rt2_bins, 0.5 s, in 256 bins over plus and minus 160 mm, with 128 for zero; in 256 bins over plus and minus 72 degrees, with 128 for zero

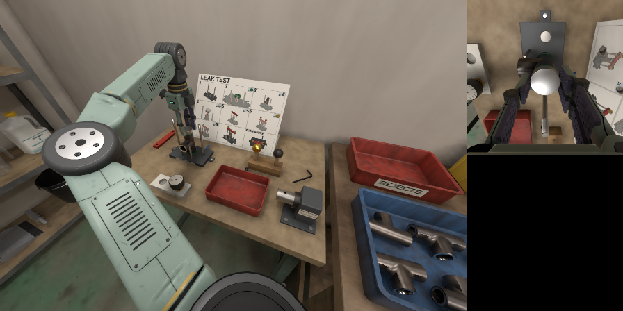R 746 307 139, 0 0 -100, 98 -19 0, 40. Base. Head 11 41. Camera 239 17 483, 74 15 -66, 20 -98 0

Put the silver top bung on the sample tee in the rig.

0 128 128 127 128 128 128 139 128 128 128 128 128
